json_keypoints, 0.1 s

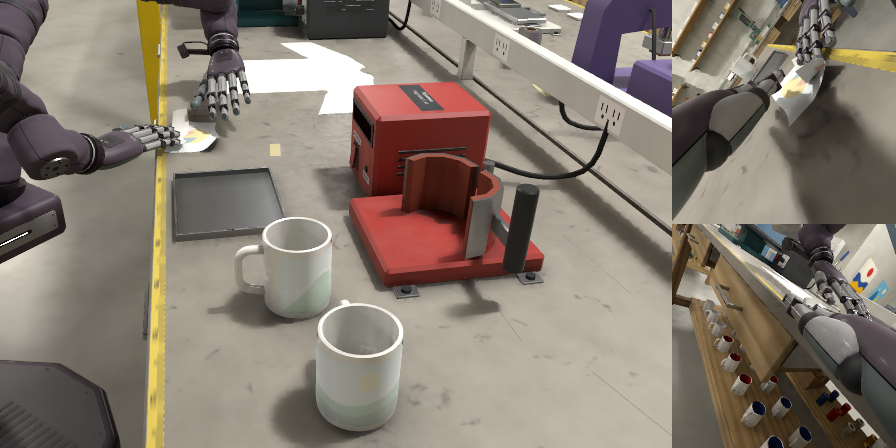R 233 330 817, -15 42 -89, -7 90 43, 32, tips 61 118 83, 27 159 110, 4 171 116, -17 162 111, -41 136 96. L 265 577 865, 34 -12 -93, -53 79 -30, 32, tips 61 -118 82, 26 -159 110, 4 -171 116, -18 -161 111, -41 -136 96. Camera 1119 -381 1366, -45 74 -50, 84 54 3
{"right": {"points": [250.7, 279.2, 924.6, 234.7, 306.5, 806.0, 231.1, 353.1, 828.5], "thumb": [61.2, 118.1, 82.9], "index": [27.0, 159.3, 110.0], "middle": [4.0, 170.8, 116.3], "ring": [-17.5, 161.6, 110.7], "little": [-41.1, 136.2, 95.8]}, "left": {"points": [223.6, 591.0, 976.4, 251.1, 597.4, 856.9, 278.8, 556.4, 872.3], "thumb": [61.4, -118.4, 82.3], "index": [26.5, -159.5, 109.9], "middle": [3.8, -170.9, 116.0], "ring": [-18.2, -161.3, 110.7], "little": [-41.5, -136.0, 96.0]}}

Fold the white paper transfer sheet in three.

{"right": {"points": [250.6, 280.3, 919.0, 233.1, 303.7, 799.8, 229.7, 351.1, 820.9], "index": [26.9, 158.8, 110.3], "middle": [4.0, 171.3, 116.0], "ring": [-19.5, 152.8, 119.6], "little": [-41.0, 134.3, 97.8]}, "left": {"points": [200.3, 606.1, 973.4, 227.4, 614.1, 854.0, 257.6, 575.5, 869.3], "thumb": [62.0, -117.9, 82.7], "index": [26.6, -158.9, 110.3], "middle": [3.7, -170.9, 116.0], "ring": [-18.1, -161.5, 110.6], "little": [-41.5, -136.8, 95.2]}}
